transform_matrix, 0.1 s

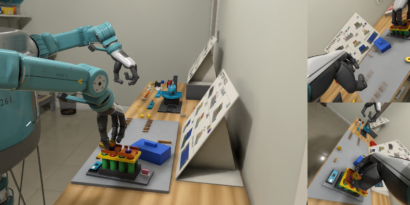R 479 -65 114, 0 0 -100, 30 95 0, 29, tips 15 25 124, 24 68 125, 6 69 125. L 436 266 198, -1 0 -100, -97 25 1, 12, tips 18 -28 107, 18 -66 108, 6 -44 74. Camera 700 -760 442, -14 95 -28, 99 15 2
right matrix: -0.953 0.302 0.001 0.479 0.302 0.953 -0.001 -0.065 -0.002 -0.001 -1.000 0.114; gripper: 0.029; thumb: 0.015 0.025 0.124; index: 0.024 0.068 0.125; middle: 0.006 0.069 0.125
left matrix: -0.248 -0.969 -0.007 0.436 -0.969 0.248 0.004 0.266 -0.002 0.008 -1.000 0.198; gripper: 0.012; thumb: 0.018 -0.028 0.107; index: 0.018 -0.066 0.108; middle: 0.006 -0.044 0.074

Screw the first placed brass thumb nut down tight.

right matrix: -0.998 -0.059 0.002 0.479 -0.059 0.998 -0.001 -0.065 -0.002 -0.001 -1.000 0.113; gripper: 0.021; thumb: 0.015 0.030 0.124; index: 0.024 0.063 0.125; middle: 0.006 0.065 0.125
left matrix: -0.248 -0.969 -0.007 0.437 -0.969 0.248 0.004 0.266 -0.002 0.008 -1.000 0.198; index: 0.018 -0.065 0.108
